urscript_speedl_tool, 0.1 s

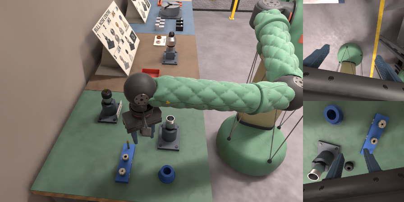R -32 553 412, 0 100 1, -91 0 -41, 47. L 679 398 404, 0 100 0, -94 0 35, 110. Camera 677, -1 69 73, 100 1 0

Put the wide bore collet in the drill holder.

speedl(in_tool([-0.008, 0.128, 0.091, 0.00, 0.00, 0.00]), a=5) # right
rq_move(147) # right
speedl(in_tool([0.000, 0.000, 0.000, 0.00, 0.00, 0.00]), a=5) # left
rq_move(0) # left
